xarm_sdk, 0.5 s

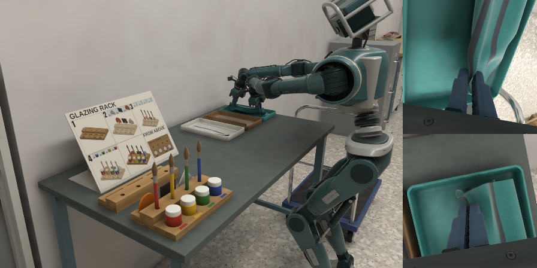R 707 -216 51, 37 -17 -91, -5 -99 16, 2. L 534 -201 49, 1 -51 -86, -4 -86 51, 8. Base. Camera -254 1583 614, 52 -78 -35, -83 -55 -1
right.set_servo_cartesian([707.3, -215.6, 51.0, 169.8, -21.7, 1.1])
right.set_gripper_position(17)
left.set_servo_cartesian([534.1, -201.3, 49.4, 149.5, -1.8, -1.4])
left.set_gripper_position(60)
base.move(0.0, 0.0, 0.0)

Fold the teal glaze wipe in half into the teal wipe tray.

right.set_servo_cartesian([708.5, -193.0, 33.5, 164.8, -21.5, 2.9])
right.set_gripper_position(0)
left.set_servo_cartesian([535.3, -179.0, 32.1, 150.8, -1.7, -1.4])
left.set_gripper_position(33)
